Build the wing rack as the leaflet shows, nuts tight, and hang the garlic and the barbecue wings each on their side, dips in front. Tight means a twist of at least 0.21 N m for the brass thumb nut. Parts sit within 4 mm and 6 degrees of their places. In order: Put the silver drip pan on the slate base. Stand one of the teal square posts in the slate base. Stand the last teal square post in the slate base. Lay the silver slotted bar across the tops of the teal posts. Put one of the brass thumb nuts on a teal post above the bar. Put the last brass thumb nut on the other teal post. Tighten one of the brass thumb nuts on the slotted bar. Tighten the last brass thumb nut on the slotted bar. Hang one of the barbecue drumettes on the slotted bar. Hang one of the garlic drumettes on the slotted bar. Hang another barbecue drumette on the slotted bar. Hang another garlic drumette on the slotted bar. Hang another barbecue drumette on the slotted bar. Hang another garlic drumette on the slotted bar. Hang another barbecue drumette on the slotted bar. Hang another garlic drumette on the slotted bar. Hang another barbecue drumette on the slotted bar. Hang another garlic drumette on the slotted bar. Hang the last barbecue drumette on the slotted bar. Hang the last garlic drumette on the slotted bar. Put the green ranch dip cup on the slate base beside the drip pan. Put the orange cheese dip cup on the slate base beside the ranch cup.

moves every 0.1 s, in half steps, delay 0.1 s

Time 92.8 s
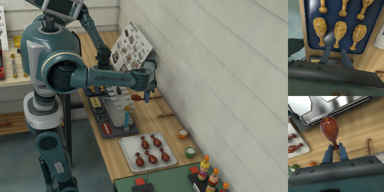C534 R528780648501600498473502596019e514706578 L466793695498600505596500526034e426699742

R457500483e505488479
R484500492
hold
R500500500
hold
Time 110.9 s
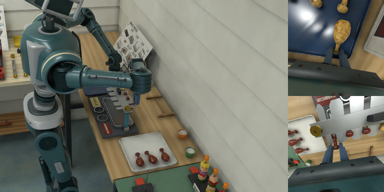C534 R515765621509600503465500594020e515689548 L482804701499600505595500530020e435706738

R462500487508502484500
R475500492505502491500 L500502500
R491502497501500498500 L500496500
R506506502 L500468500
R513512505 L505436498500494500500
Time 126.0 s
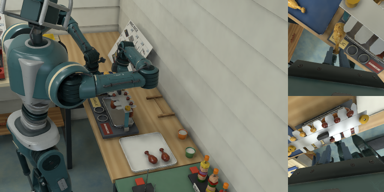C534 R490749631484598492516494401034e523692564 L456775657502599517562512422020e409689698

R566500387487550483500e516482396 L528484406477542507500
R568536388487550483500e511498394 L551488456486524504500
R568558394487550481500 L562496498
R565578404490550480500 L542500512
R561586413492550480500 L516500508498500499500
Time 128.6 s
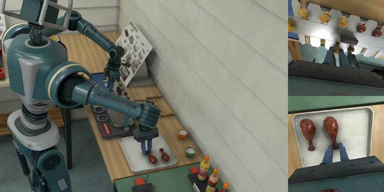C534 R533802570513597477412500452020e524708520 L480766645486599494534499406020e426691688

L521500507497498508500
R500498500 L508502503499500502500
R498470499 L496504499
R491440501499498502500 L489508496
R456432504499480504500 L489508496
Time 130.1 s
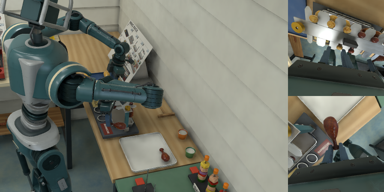C534 R482778593510599491490492401020e527702543 L480761650480598496543505410034e428690686

R414480591509444518500e478500602 L435484615532438500500e428460545
R440482589507452515500 L431494622535434497500e422472543
R475484585507464511500 L433504623535432495500e424482537
R521490562506480506500 L433520621534434493500e426488532
R551498536 L435536617535434491500
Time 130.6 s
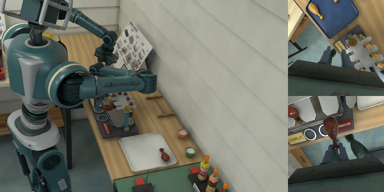C534 R467773616501600499533499406020e522701567 L463759681480597513585523453034e409681697

R543500517 L440560606534434486500
L448582596535436484500
R504500501 L455602582534436482500
L464610568534438480500e490572509
L475606549530446479500
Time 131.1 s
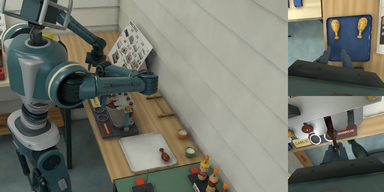C534 R474773619500600500534500406020e523701565 L450776705481594529598517510034e397688703

L485590533525456481500
L492552516515474488500
L498518506506490496500
hold
L501500498
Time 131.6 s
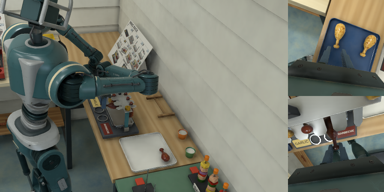C534 R474773619500600500534500406020e523701565 L446794713481590539590500543034e397700703

hold
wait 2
R521486507500498500500 L497520508
R539472515502498501500 L495538515500502500500
R545462517501498503500 L494548519e494538498
R540462514497500508500 L494542519501502498484e494536498
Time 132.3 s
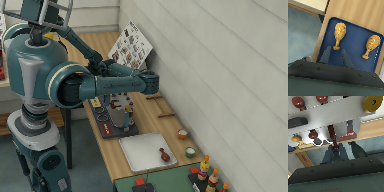C534 R479769621500600501535501406020e524699563 L445799714481590540591500542034e397702703

R539474515493500515500 L494528513e494526498
R541488516492500523497 L498512506e498508499
R542498514492500523500 L500504500500500500500
R540500514494502519500
R524500510
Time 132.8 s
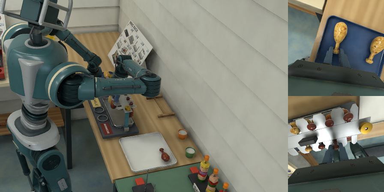C534 R489765624485599495535501406020e525698558 L444803716482590540591500542020e396707702

R509502505499500504500 L501500503
R494506498 L502474501
R487510495 L502444494499504502500
R487508495501500498500 L503434459496528507500
R494504498501500498514 L506442422494554513500
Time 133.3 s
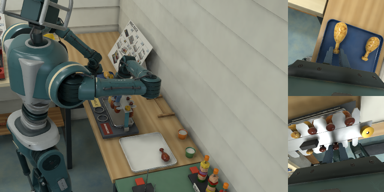C534 R490766625480598494534501406019e525700558 L445796715482590540592501539020e395704703

R500502500500500500500 L510452398490572516500
L510460389485578518500e515466499
R500498500e500498500 L510464383481580519500e521466494
R500494500e500494500 L511464381478582516500e524470491
R504480501 L510464379476580515500
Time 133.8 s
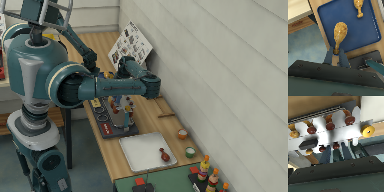C534 R490766625480598494534501406033e525700558 L447784687495593536595516472020e396695703

R511468498498504499500 L510464377472580514500
R537468479493520496500 L508464376468578514500
R564474454489538490500 L510464379466576512500
R586478434484554486500 L523466394468564508500
R600482422482564483500 L543472417473550506500
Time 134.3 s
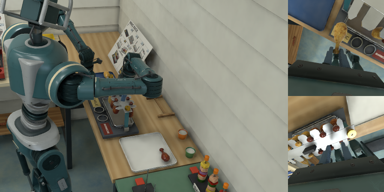C534 R500759619484598492516494401033e526695553 L449775655501599510550508414020e402689701

R608488418481568481500 L559482463484528505500
R609496417482568479500 L563494502493510502500e536498483
R606516420484568478500 L542500512
R600540424487568477500
R589568431487568477500e496514467
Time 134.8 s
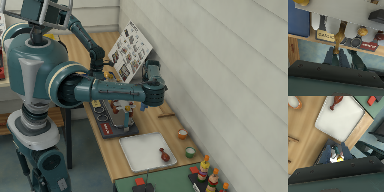C534 R528759597494599484453483413033e527692533 L462772650500600500534500406020e411688697

R580586439489568475500
R571598446490566473500
R561604451492564474500
R549598462494558475500
R537584472497548478500
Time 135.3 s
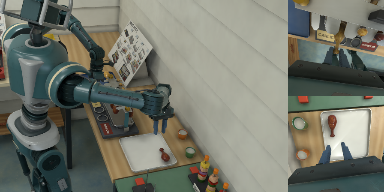C534 R547783582503597477409493458033e526699528 L462772650500600500534500406020e411689697

R520550486498528487500
hold
hold
R499498502
hold
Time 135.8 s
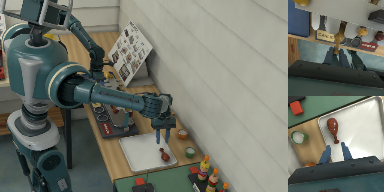C534 R551792579507597475403500475033e526704530 L462772650500600500534500406020e411689697

hold
R499520496 L520488509
R499542489 L539478515499500502500
R500554487500498500500 L547474518497500508500
R501548490500498500484 L544474515496500511500
R501530492 L542482514494500517500
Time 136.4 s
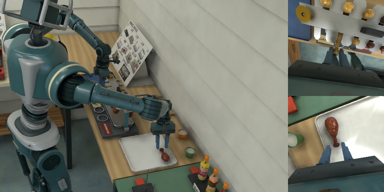C534 R551799578507597475403500474033e526707530 L468768652498600499534500406020e413688696

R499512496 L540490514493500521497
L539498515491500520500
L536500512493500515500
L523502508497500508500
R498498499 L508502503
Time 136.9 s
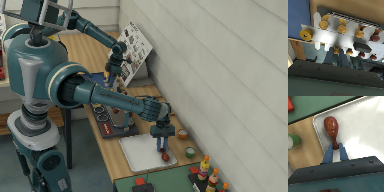C534 R551802577507596475403500474020e526709531 L479766656481598492534499406020e423691690

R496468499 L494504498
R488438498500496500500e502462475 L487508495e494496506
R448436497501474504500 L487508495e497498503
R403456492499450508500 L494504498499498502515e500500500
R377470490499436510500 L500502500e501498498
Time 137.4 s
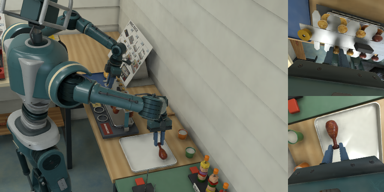C534 R543792576508597476408498462021e526703526 L477767656480598493534500406020e423691690

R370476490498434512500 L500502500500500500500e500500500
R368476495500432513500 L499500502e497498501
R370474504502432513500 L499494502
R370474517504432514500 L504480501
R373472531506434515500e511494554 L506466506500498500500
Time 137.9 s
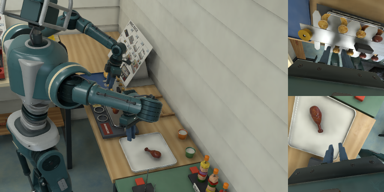C534 R509785576512598483447492416017e524701519 L478767656480598493535500406035e423691690

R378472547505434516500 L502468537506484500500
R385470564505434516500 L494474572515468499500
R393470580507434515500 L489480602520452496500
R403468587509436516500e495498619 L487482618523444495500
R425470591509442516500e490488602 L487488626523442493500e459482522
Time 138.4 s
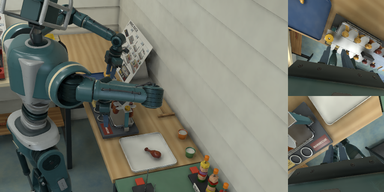C534 R479777591507600494506494400017e527701542 L477759672483599499558509419035e418686693

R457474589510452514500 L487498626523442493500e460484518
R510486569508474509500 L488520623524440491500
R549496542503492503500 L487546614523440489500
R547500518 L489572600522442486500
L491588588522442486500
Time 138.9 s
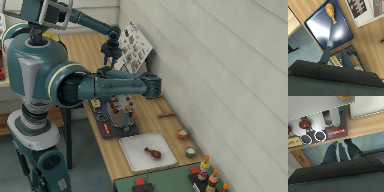C534 R477773608500600500534500406017e526698555 L473765704488599511592515464035e409685698

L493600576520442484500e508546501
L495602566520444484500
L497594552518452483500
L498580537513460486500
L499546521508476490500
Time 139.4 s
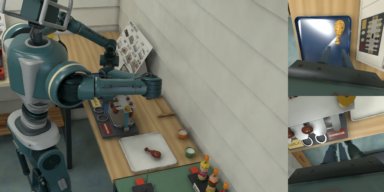C534 R478773608500600500534500406017e526698554 L471789722493597524599503514035e410698698

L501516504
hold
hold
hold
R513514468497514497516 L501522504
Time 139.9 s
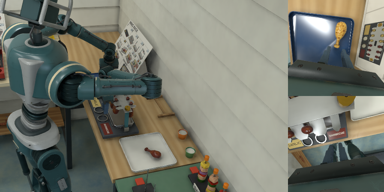C534 R478773608500600500534500406017e526698554 L471793723495597525598500521035e410702698

R527530433496530492500 L501542509500502500500
R540542406495542490500 L501552509
R548546396493546489500e501518405 L502546511500502500483
R560548398494550487500e495512397 L500530506
R574546407496550486500e486512394 L499512504
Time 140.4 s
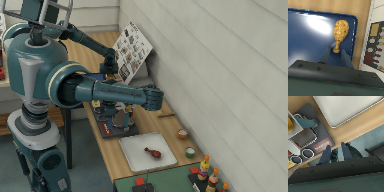C534 R487782588506600495503495400033e527701538 L472803726495597525598500520029e413709695

R593542426497550484500e483506408 L499504502
R609536446497550484500e483500433
R620526475497550484500
R623516500499548483500 L500498500
R611508517499542483500 L500472500e493476508
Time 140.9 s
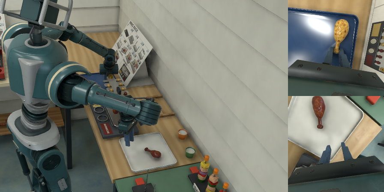C534 R515791574516598488457496410033e524702517 L472804726495597525598500520020e413710695

R588502521500534487500 L498442493500504500500e486450516
R552500516501520492500 L484432459499524504500
L468444419497548509500
L459458397494562511500
R497498501 L456464388492568512500e447470520
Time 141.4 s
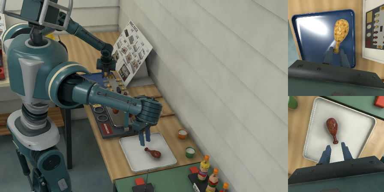C534 R530792577520597484439500421033e524703520 L467791714497597525600504497020e407699700

L457468384490570511500
L457468384488570511500
L457468384486570510500
L456468381484570509500
L456468381482570509500
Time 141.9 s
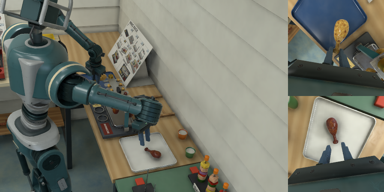C534 R530792577521597484439500421033e525703520 L456782684501599515578509438020e396691703

L459468385483568507500e501478496
L478470397483558507500
L503474417485548506500
L536484462490528503500
L557494500
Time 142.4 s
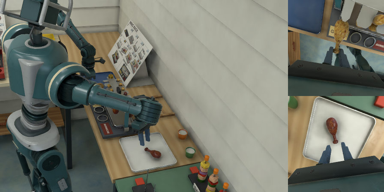C534 R530792577521597484439500421033e524703520 L451774658500600501536501407020e398687702

L542500512
L517500506
hold
hold
hold
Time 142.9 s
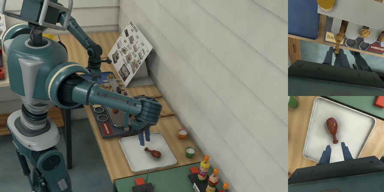C534 R530792577521597484439500421033e524703520 L458774660500600500535500406020e403687701

R505522498 L520486509498502499500
R510542495500502500500e502512513 L539472515497504501500
R511552493500504500500e502514518 L545464515496502505500
R511546493500504500484 L540462514497500508500
R506530494 L539472515495498515500
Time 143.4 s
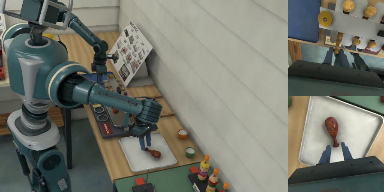C534 R532800576520597484438500422032e525705522 L465769663497600498534499406020e405686699

R503512499 L542486514492498523500
L542498514492500523500
L538502513494500519500
L525502508
R500498500 L509502503
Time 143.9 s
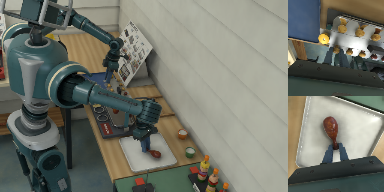C534 R532802576520597483437500422020e525707523 L475766667480598492534499406020e417688694

R500472500 L494506498
R497438503499498502500 L487508495
R472414514501482504500 L487508495500500500500e495494502
R441408524499466508500 L494504498499500502514
R419416534498456512500 L500502500
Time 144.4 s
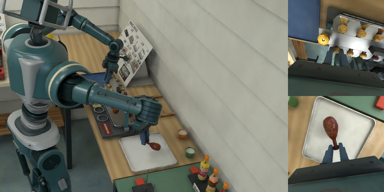C534 R530792577520597485441499419020e524702520 L473767666480598492535500406020e417689694

R406428540497452514500e509470529 L500502500500500500500
R393450546497450514500 L499500502
R386468548499450515500 L499496502
R380484548501450515500 L504480501
R378494549503450516500e509504592 L508462503501500496540
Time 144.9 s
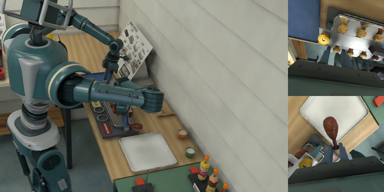C534 R502775589513599492486493401020e526696528 L473767666480598492535500406034e418688694

R377498551505450516500 L509442505512500483540
R383496551505452516500 L510424508525500470540e466432505
R404492554506458515500 L511404510537500460534
R437492555506466513500 L511392510541500453500
R495496547504480508500 L512396508537500453500
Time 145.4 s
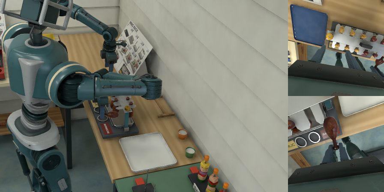C534 R473773602502600499528498404020e526698553 L476748668503599512535510407069e411675694

R542498533 L510410508530500462500
R545500517 L507448504518500477500e479464493
R521500505502500501500 L504482501
hold
hold
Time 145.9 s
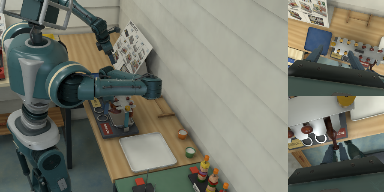C534 R478773608500600500534500406020e526698554 L478732669527592530539518410080e403663693

hold
R500500500
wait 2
R520488509500502500500
R541474516501502503500
R547464516501502504500
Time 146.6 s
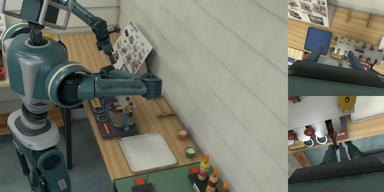C534 R479772609500600500534500406020e526698553 L478732669526592530539518410080e403663693

R540462514497500508500
R539472515493500515500
R541488516492498523500
R542498514492498523500 L500500500
R538500513494500519500
